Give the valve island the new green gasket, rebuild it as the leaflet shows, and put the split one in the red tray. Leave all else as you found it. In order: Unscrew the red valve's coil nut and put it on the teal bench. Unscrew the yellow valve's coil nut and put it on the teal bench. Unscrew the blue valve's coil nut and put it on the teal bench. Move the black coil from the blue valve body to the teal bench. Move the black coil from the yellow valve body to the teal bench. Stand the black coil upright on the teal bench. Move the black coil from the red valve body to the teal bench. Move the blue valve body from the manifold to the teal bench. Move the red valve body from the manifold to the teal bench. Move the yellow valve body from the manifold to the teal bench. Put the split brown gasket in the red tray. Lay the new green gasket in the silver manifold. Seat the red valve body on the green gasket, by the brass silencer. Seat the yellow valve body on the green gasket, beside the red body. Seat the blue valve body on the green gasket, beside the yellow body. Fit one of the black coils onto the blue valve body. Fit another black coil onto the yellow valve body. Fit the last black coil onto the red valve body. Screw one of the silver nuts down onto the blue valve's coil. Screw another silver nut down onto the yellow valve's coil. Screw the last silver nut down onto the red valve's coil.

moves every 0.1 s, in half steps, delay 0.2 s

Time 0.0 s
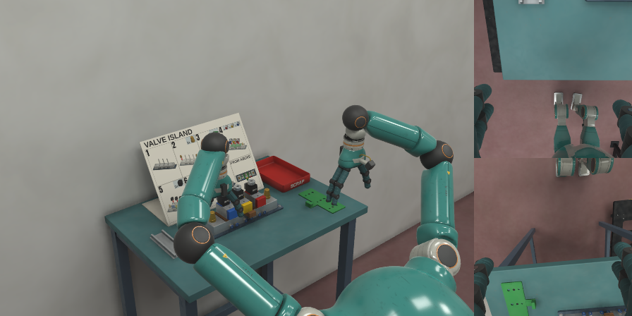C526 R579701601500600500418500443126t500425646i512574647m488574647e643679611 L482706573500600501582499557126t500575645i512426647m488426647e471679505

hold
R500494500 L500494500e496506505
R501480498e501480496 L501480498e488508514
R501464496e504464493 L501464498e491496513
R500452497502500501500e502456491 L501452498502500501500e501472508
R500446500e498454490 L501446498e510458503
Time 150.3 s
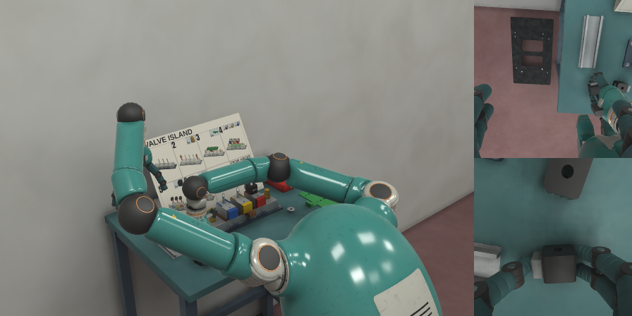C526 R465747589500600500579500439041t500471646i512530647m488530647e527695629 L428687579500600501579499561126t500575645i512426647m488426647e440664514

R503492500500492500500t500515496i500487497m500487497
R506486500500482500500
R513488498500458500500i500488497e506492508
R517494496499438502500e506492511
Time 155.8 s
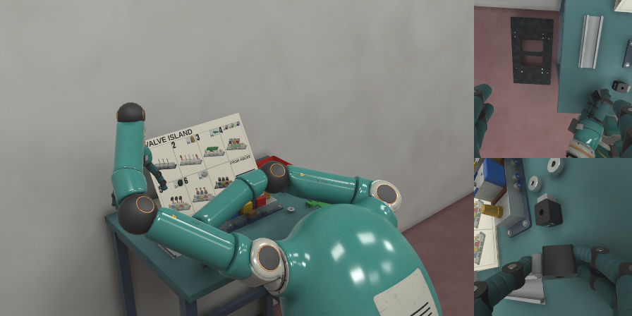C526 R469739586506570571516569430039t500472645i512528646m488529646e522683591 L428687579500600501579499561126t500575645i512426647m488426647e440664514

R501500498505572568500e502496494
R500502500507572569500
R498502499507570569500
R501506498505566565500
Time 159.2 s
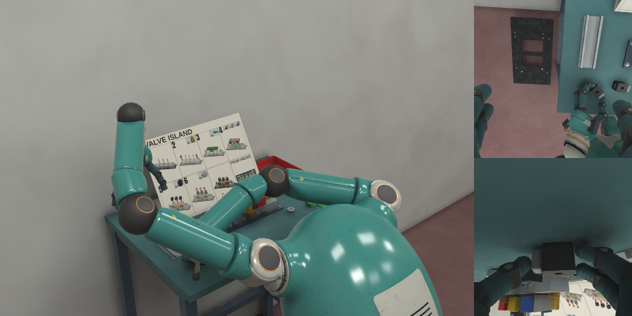C526 R469746586506571571400500508051t500466645i512533646m488534647e521686590 L428687579500600501579499561126t500575645i512426647m488426647e440664514

hold
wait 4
R502486501497498497500
R502468501491494495500
R502450504487492494500i500499500
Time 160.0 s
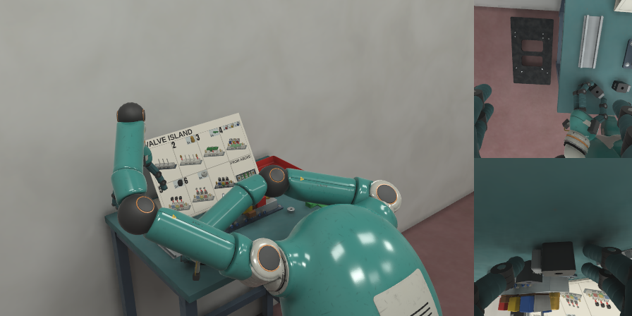C526 R469746586506571571400500508063t500460645i512540646m488539647e521686590 L428687579500600501579499561126t500575645i512426647m488426647e440664514

R505438507484488491500
R511434518477478483500
R521438528471464475500e527452576
R533444547468446467500e539456605
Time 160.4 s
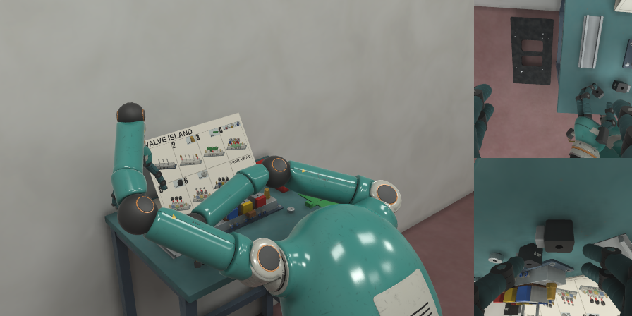C526 R469737586505576564400505501063t500460645i512540646m488539647e523679595 L428687579500600501579499561126t500575645i512426647m488426647e440664514

R546450563463426460500e549468627
R555456574460414460500e560484639
R558456579462410465500e568500635
R557460581464406472500e576508623
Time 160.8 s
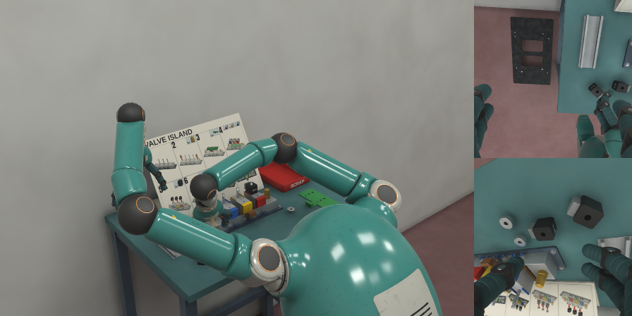C526 R478724597503591542417525451062t500460645i512539646m488539647e534669625 L428687579500600501579499561126t500575645i512426647m488426647e440664514

R553466585461404477500e585504607
R551472588467410483500e584514593
R547476593475420489500e581512575
R543484597482430493500e577508558
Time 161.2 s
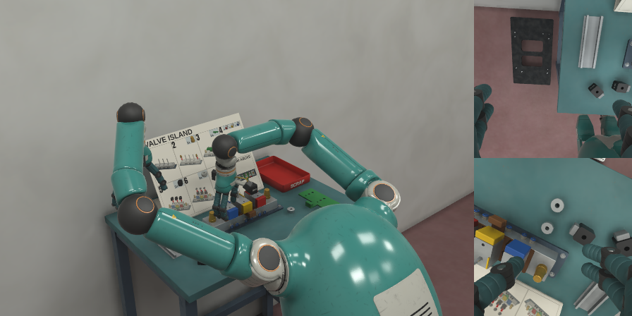C526 R490716615500599516474516405062t500460645i512539646m488539647e552671649 L428687579500600501579499561126t500575645i512426647m488426647e440664514

R539488602490440497500e570508547
R533494605494448498500e564504536
R529498607496450499500e556508530
R526504604496448499500e545520528
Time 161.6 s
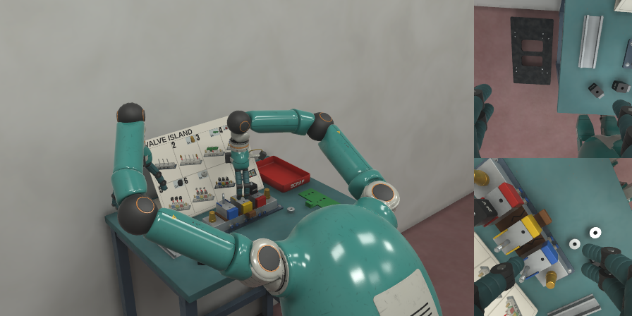C526 R498713633500600505519504402062t500460645i512539646m488539647e565673659 L428687579500600501579499561126t500575645i512426647m488426647e440664514

R525506600496448499500
R519512577497462500500
R510524543500482500500
R504520517
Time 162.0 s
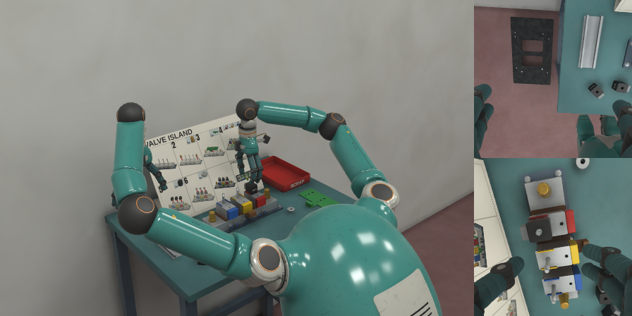C526 R504713656500600500554500416062t500460645i512539646m488539647e575677665 L428686579500600501579499561126t500575645i512426647m488426647e440664514

hold
hold
R498514499t500502500i500498500m500498500
R498530499t500505500i500495500m500495500
